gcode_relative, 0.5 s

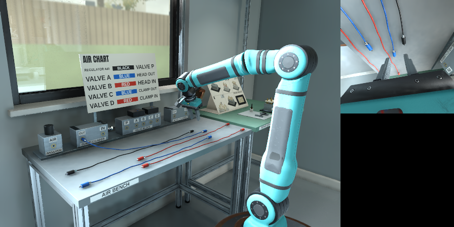R 550 -132 99, -1 -40 -92, 100 -3 0, 36. Camera -278 1014 483, 64 -73 -25, -75 -66 1

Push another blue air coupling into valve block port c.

G91 G1 X-12.2 Y-36.0 Z-28.5 A0.0 B0.0 C-5.3 S35.5
